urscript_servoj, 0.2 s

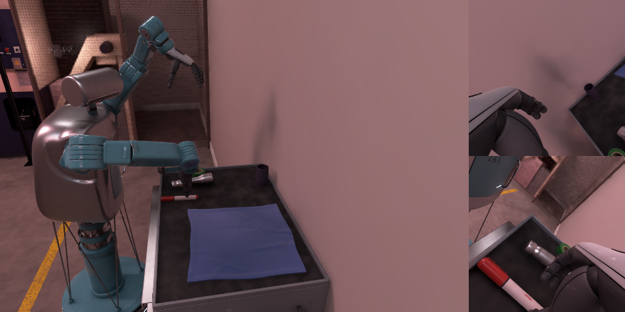R joints -21 122 24 104 -27 58 103, 444 -285 47, 0 2 -100, 7 100 2, 43, tips 15 18 125, 21 76 125, 4 76 125. L joints 151 -16 -75 34 -92 107 -129, 467 -76 385, 0 0 -100, -100 0 0, 96, tips 15 12 123, 21 -106 124, 4 -106 125. Torso joints 242. Camera 434 -1268 662, 17 88 -44, 98 -18 1
servoj([-0.3701, 2.1296, 0.4193, 1.8214, -0.4660, 1.0138, 1.7981]) # right
rq_move(140) # right
set_thumb([0.015, 0.018, 0.125]) # right
set_index([0.021, 0.076, 0.125]) # right
set_middle([0.004, 0.076, 0.125]) # right
servoj([2.6344, -0.2843, -1.3032, 0.5861, -1.6115, 1.8678, -2.2469]) # left
rq_move(0) # left
set_thumb([0.015, 0.012, 0.123]) # left
set_index([0.021, -0.106, 0.124]) # left
set_middle([0.004, -0.106, 0.125]) # left
set_torso([0.242])

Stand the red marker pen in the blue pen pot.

servoj([-0.3726, 2.1311, 0.4197, 1.8202, -0.4651, 1.0140, 1.7972]) # right
rq_move(141) # right
set_thumb([0.015, 0.019, 0.125]) # right
